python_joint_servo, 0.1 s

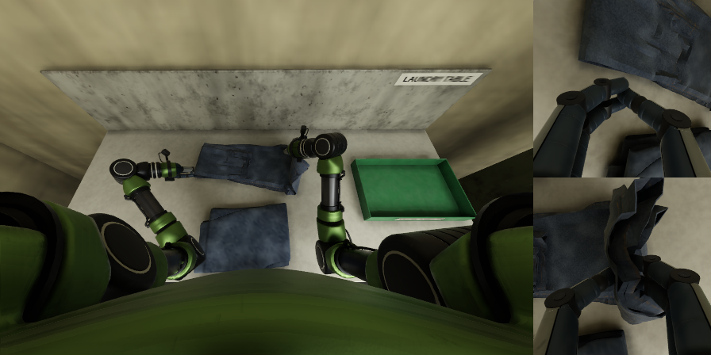R joints -6 2 128 35 -95 105, 524 -127 200, 45 -3 -89, -9 -100 -1, 4, tips 0 -9 143, 12 11 145, -12 12 145. L joints 40 3 108 72 -115 81, 472 330 132, 38 -33 -86, 5 -92 38, 0, tips 0 4 143, 12 -2 145, -12 -1 145. Torso joints 658. Base. Head 0 63. Camera 96 -7 824, 45 0 -89, 0 -100 0
right.servo_j([-0.109, 0.036, 2.241, 0.603, -1.656, 1.841])
right.gripper.move(0.004)
right.move_thumb(0.000, -0.009, 0.143)
right.move_index(0.012, 0.011, 0.145)
right.move_middle(-0.012, 0.012, 0.145)
left.servo_j([0.700, 0.060, 1.880, 1.260, -2.010, 1.417])
left.gripper.move(0.000)
left.move_thumb(0.000, 0.004, 0.143)
left.move_index(0.012, -0.002, 0.145)
left.move_middle(-0.012, -0.001, 0.145)
torso.move(0.658)
base.move(0.000, 0.000, 0.000)
head.move(0.001, 1.100)

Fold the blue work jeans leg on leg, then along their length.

right.servo_j([-0.122, 0.038, 2.242, 0.592, -1.655, 1.848])
right.gripper.move(0.000)
right.move_thumb(0.000, 0.000, 0.138)
right.move_index(0.012, 0.002, 0.141)
right.move_middle(-0.012, 0.002, 0.141)
left.servo_j([0.708, 0.065, 1.867, 1.263, -2.015, 1.410])
left.move_thumb(0.000, -0.007, 0.138)
left.move_index(0.012, 0.005, 0.141)
left.move_middle(-0.012, 0.008, 0.141)
base.move(0.000, 0.034, -0.002)
